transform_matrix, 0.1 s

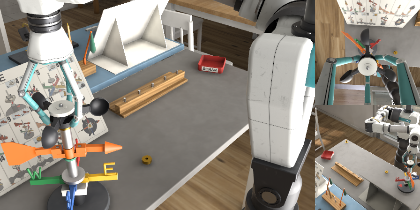R 435 216 1021, 0 0 -100, -59 -81 0, 50, tips 0 -31 198, 27 15 199, -27 16 199. Base. Camera -71 625 1462, 45 -70 -55, -84 -54 0
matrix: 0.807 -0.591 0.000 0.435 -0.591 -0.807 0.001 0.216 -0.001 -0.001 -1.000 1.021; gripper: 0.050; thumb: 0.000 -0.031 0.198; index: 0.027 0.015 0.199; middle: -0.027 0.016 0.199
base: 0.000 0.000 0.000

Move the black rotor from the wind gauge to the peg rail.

matrix: 0.807 -0.591 -0.001 0.434 -0.591 -0.807 0.001 0.216 -0.001 -0.001 -1.000 1.066; gripper: 0.035; thumb: 0.000 -0.017 0.195; index: 0.006 0.006 0.193; middle: -0.006 0.003 0.193
